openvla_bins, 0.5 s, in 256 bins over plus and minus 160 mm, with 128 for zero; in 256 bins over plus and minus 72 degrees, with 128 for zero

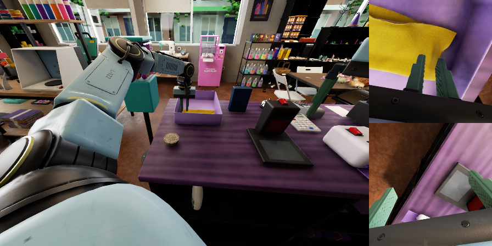R 297 0 220, 0 81 59, -65 -45 62, 110. L 1 -82 724, 0 81 58, -100 -5 7, 17. Camera 398, 0 -81 -59

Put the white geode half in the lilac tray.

128 128 128 128 128 128 255 119 104 56 128 132 130 173
